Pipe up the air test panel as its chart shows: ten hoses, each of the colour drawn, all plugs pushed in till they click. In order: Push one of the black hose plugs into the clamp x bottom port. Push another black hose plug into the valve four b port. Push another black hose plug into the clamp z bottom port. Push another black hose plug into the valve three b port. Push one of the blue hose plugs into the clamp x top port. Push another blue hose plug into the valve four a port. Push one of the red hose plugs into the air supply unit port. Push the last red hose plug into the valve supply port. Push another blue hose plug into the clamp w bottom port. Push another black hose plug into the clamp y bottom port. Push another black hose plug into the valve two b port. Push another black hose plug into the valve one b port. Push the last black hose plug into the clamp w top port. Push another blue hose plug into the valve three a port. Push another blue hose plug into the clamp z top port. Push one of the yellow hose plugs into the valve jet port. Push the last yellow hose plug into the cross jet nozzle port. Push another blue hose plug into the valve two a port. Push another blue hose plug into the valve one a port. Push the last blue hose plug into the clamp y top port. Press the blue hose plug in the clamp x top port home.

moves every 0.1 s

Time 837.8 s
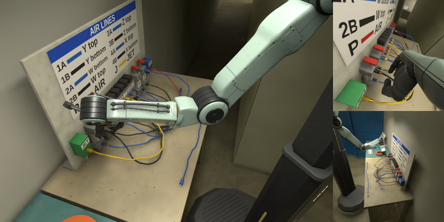C541 R447648397470595506538506592010t522536628i523577630m508552589r487549580e538606383

R527496541503496499500
R528498545504497499500
R528499545503498499500
R528499544503500500500
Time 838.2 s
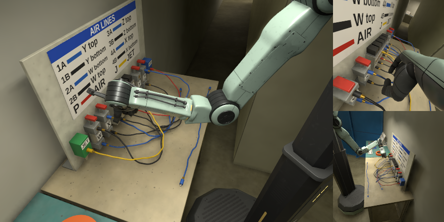C541 R459647417470595508534503594010t522536628i523577630m508552589r487549580e551615391

R528498544503503500500
R527498543502506500500
R525498543501509500500
R525500543501511500500
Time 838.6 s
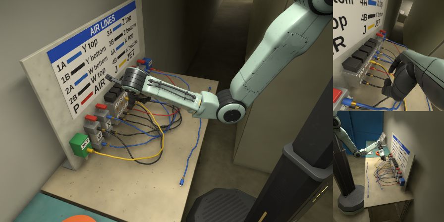C541 R471646436471595513543501590010t522536628i523577630m508552589r487549580e560619398

R524500544501513501500
R524500544500513501500
R524499544500513501500
R522499543501513501500
